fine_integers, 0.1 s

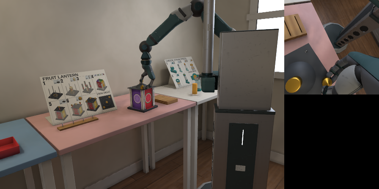R 50 552 175, 14 58 -80, -18 -78 -60, 21, tips 15 29 124, 21 65 126, 4 65 125. Base. Camera -1225 225 437, 94 25 -24, 25 -97 -4
4980,55245,17518,-24833,2866,-962,2137,1529,2853,12411,2078,6506,12556,367,6473,12546,0,0,0

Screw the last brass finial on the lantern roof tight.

4878,55230,17489,-24680,4177,-1401,1371,1527,3195,12412,2078,5912,12559,366,6167,12548,-2,0,3
